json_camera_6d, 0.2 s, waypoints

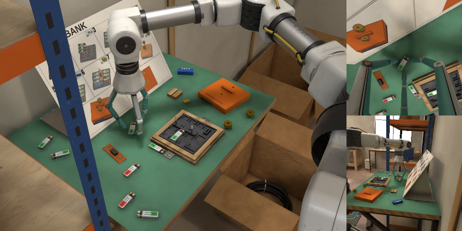R -117 33 1045, 0 75 66, 100 6 -7, 44, tips 0 -28 200, 25 14 200, -25 14 199. Camera 1582, -1 -75 -66
{"arm": {"position": [-0.117, 0.033, 1.045], "rotation": [0.094, -0.657, 0.748, 0.996, 0.059, -0.074], "gripper": 0.044, "thumb": [0.000, -0.028, 0.200], "index": [0.025, 0.014, 0.200], "middle": [-0.025, 0.014, 0.199]}}

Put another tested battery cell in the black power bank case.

{"arm": {"position": [-0.117, 0.036, 1.047], "rotation": [0.094, -0.657, 0.748, 0.996, 0.059, -0.073], "gripper": 0.044, "thumb": [0.000, -0.028, 0.200], "index": [0.025, 0.014, 0.200], "middle": [-0.025, 0.014, 0.199]}}
